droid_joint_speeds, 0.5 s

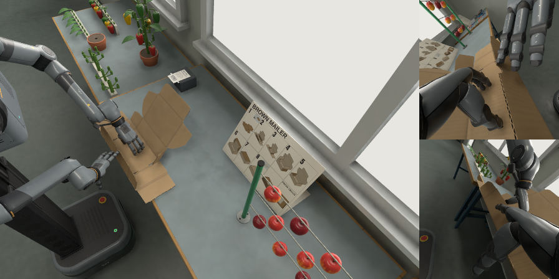R joints -42 21 -29 123 28 -41 -43, 258 -113 835, 7 7 -100, 63 77 10, 96, tips 17 -13 122, 33 143 97, 6 153 101, -23 150 89. L joints 35 36 -84 94 38 -26 6, 418 -22 818, 1 -1 -100, -30 95 -2, 76, tips 16 1 123, 28 -90 125, 6 -92 124, -17 -93 121. Torso joints 827. Base. Camera 324 -862 1895, 34 50 -80, 84 -54 2

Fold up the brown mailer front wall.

[-0.24, 0.18, 0.07, 0.00, 0.13, 0.17, -0.13, 0.00, 0.000, 0.000, 0.000, 0.000, 0.000, 0.000, 0.000, 0.000, 0.000, 0.002, -0.007, 0.012, 0.01, -0.02, -0.01, -0.02, 0.01, 0.00, -0.01, 0.37, 0.000, 0.010, 0.000, 0.000, -0.006, 0.001, 0.000, -0.002, 0.001, 0.000, 0.000, 0.000, 0.002, 0.000, 0.000, 0.000]
